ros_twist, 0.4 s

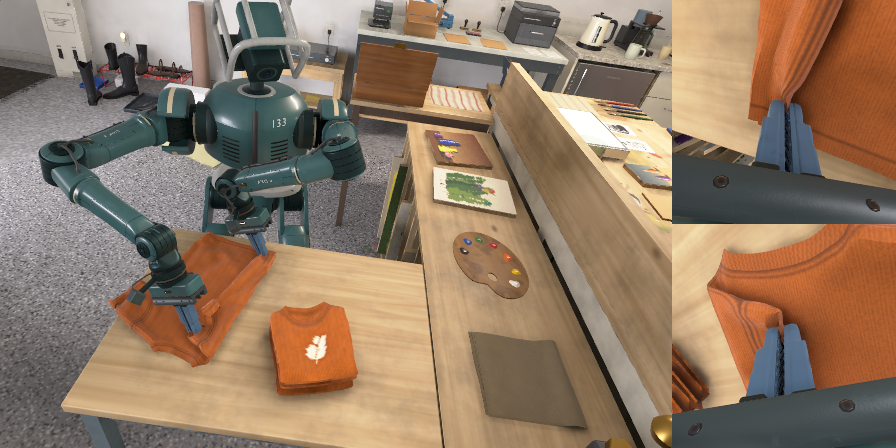R 560 -118 19, 32 32 -89, -36 -83 -43, 4. L 306 24 18, 18 38 -91, -36 -83 -42, 2. Base. Camera 1180 35 802, -78 16 -61, 11 99 12

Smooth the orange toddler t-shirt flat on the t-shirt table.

right_twist: {linear: {x: 0.009, y: 0.041, z: 0.000}, angular: {x: 0.00, y: 0.00, z: 0.00}}
right_gripper: {position: 0.001}
left_twist: {linear: {x: 0.008, y: 0.042, z: 0.002}, angular: {x: 0.00, y: 0.00, z: 0.00}}
left_gripper: {position: 0.000}
cmd_vel: {linear: {x: 0.000, y: 0.000}, angular: {z: 0.000}}
